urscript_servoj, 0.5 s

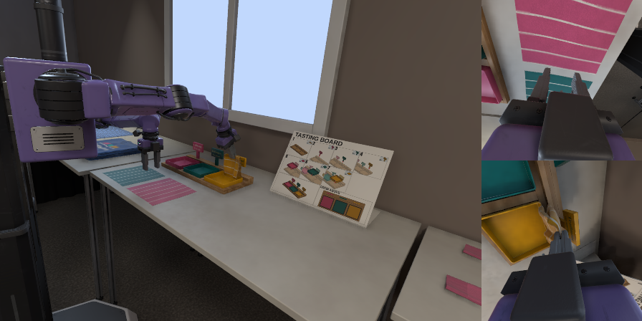R joints 91 -13 60 34 -64 -58 -42, 698 77 131, 45 15 -88, 84 26 48, 2. L joints 32 54 126 133 14 124 129, 348 172 84, 0 0 -100, -96 -29 0, 44. Torso joints 788. Base. Camera 87 -960 473, 51 81 -29, 85 -51 8
servoj([1.5798, -0.2267, 1.0542, 0.5866, -1.1238, -1.0051, -0.7263]) # right
rq_move(249) # right
servoj([0.5653, 0.9341, 2.2010, 2.3157, 0.2515, 2.1619, 2.2567]) # left
rq_move(135) # left
set_torso([0.788])
set_base([0.000, 0.000, 0.0000])

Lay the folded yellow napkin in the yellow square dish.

servoj([1.5418, -0.2481, 1.0404, 0.5370, -1.1306, -0.9788, -0.7529]) # right
rq_move(255) # right
servoj([0.5642, 0.9347, 2.2019, 2.3158, 0.2524, 2.1609, 2.2566]) # left
set_base([0.000, 0.000, -0.0001])
